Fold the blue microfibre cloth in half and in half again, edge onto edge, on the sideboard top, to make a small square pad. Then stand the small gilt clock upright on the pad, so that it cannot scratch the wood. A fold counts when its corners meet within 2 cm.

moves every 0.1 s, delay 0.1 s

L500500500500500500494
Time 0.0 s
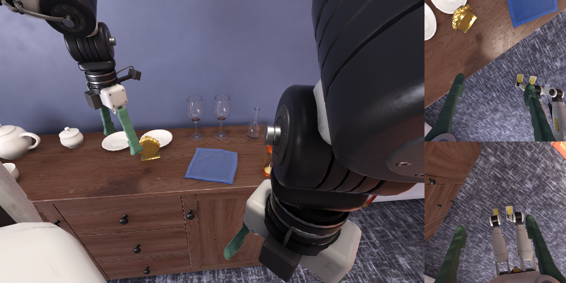C537 R520587274500600500577500436124e583491241 L436588361500600500577500436124e381484318

L503503503500499500500
L508508508500497500470
L516516516499495499500
L524524525499492499500e529504526
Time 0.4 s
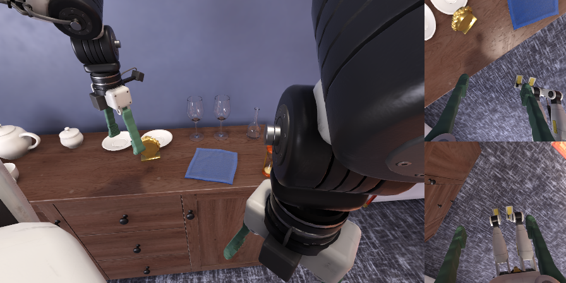C537 R520586274500600500577500436124e583491242 L438590363500600500578500438103e383485320

L529530530499490499473e539501528
L531532532500489499500e540507529
L533532533500489498460e537515530
L533533535500489497500e537521530
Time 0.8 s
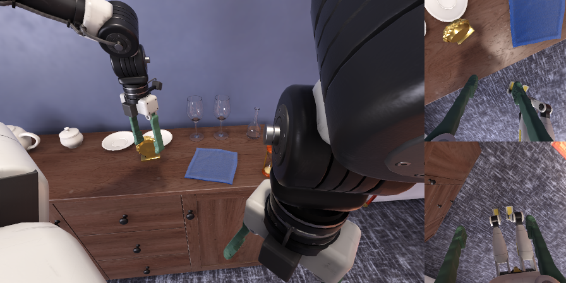C537 R520586274500600500577500436124e582491241 L450603376501600498587498450066e399487332

L534534536501488497476
L535535536501488498500
L535535536501488498500
L535536536501488498500
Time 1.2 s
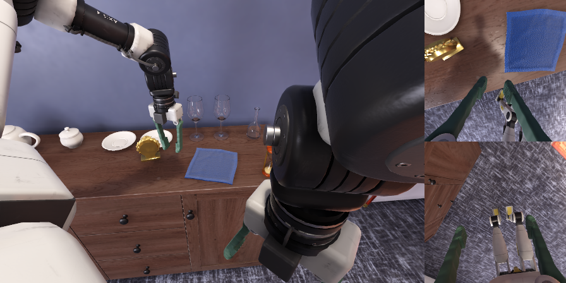C537 R520587274500600500577500436124e583491241 L465618391504600497594496466035e417497344

L532536533501489497500
L524535524501492498500e523535514
L514531515501495498500e510534511
L506523508e502525507
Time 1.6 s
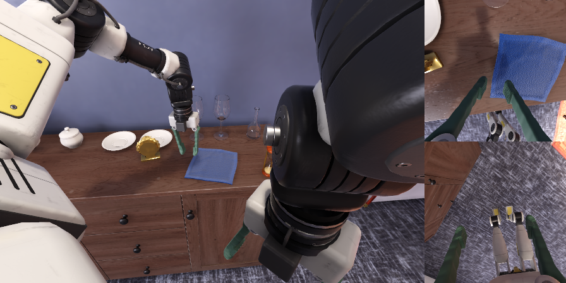C537 R520587274500600500577500436124e583491241 L477633403506600498598494479035e432512352

L501514503501499499500e496516504
L501506500
hold
L500499500
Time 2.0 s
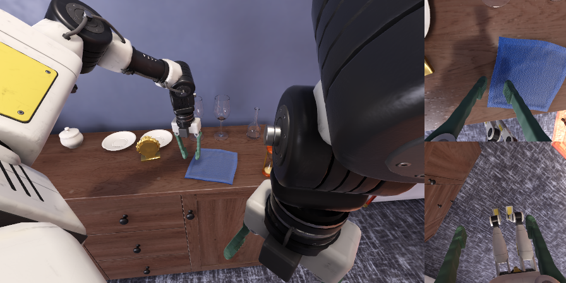C537 R520587274500600500577500436124e583491241 L478639404507600499598493481035e433520355

hold
hold
hold
L500502500
L501504500
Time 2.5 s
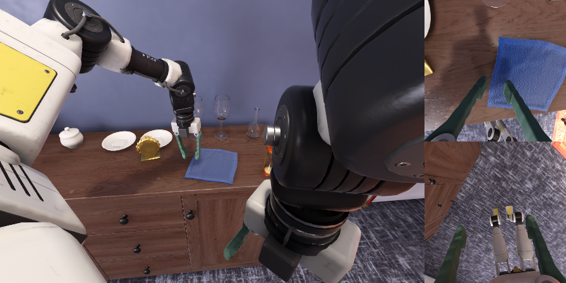C537 R520587274500600500577500436124e583491242 L478639404507600499598493480035e432519355

L501506501
L501506501
L501506500
L501505500e501507501
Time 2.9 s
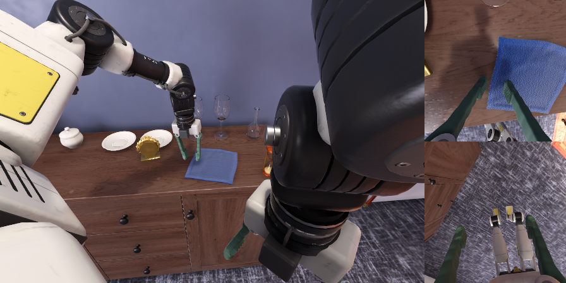C537 R520587274500600500577500436124e583491241 L478641404507600499598493480035e433521355

L501505501e501508501
L500506501e500508501
L500506501e500507501
L500506501e500506501
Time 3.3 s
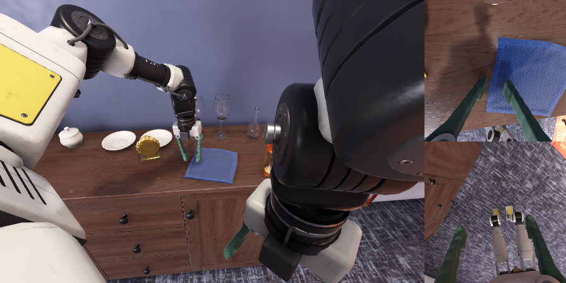C537 R520586274500600500577500436124e583491241 L478643404507600499598493480035e433523355

L501506500e500507501
L500506500e498508501
L500506500e498508500
L499507499e499506501
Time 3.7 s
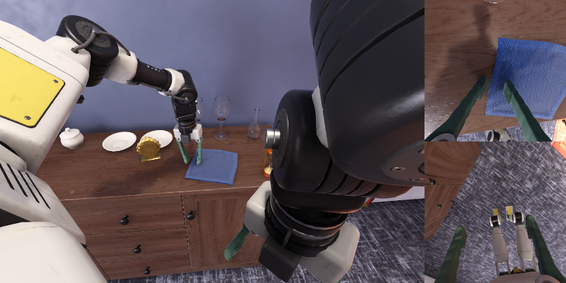C537 R520587274500600500577500436124e583492242 L479646405507600499598493480035e433527356

L501504500e501503501
R500501500 L500500500
R500502501
hold
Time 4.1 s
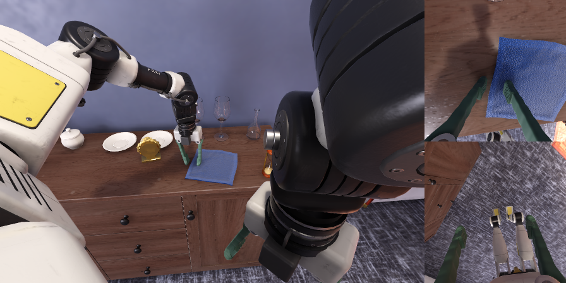C537 R520588275500600500577500436124e583492242 L479648405507600499598493480035e433530357

hold
hold
hold
L501502500
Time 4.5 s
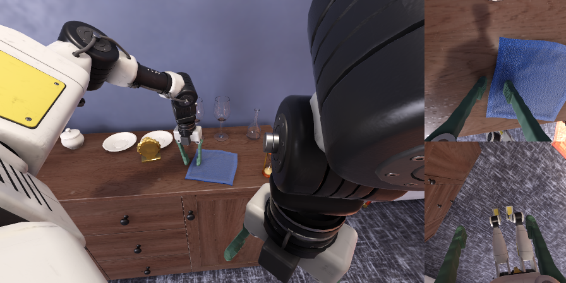C537 R520588274500600500577500436124e583492242 L478648405507600499598493480035e433529357

L501503500500500501464
L501504500
hold
hold
